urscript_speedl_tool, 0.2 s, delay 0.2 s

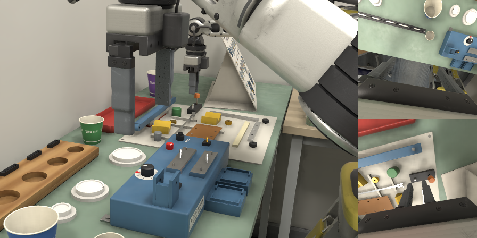R 64 356 1375, 0 100 0, 31 0 95, 24. L -33 149 477, 0 100 0, 31 0 95, 110. Base. Camera 1261, 1 32 95, 100 -4 0

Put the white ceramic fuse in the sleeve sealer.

speedl(in_tool([-0.003, -0.013, 0.074, 0.00, 0.00, 0.00]), a=5) # right
rq_move(200) # right
speedl(in_tool([0.000, 0.000, 0.000, 0.00, 0.00, 0.00]), a=5) # left
rq_move(0) # left
set_base([0.000, 0.000, 0.00])
